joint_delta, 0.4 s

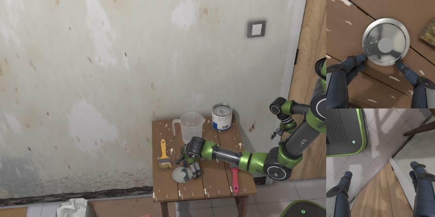R joints 0 0 74 0 -114 0, 363 -221 629, 0 0 -100, 100 0 0, 126, tips 0 -75 146, 12 74 147, -12 74 147. L joints 16 12 77 25 -57 140, 588 328 737, 0 -1 -100, 96 -28 0, 70, tips 0 45 146, 12 -41 146, -12 -43 147. Torso joints 618. Camera -145 1138 2058, 56 -52 -64, -73 -68 -9

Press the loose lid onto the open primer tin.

R499500500500500501500 L597566406557480385499t500498500i500499501m500501500
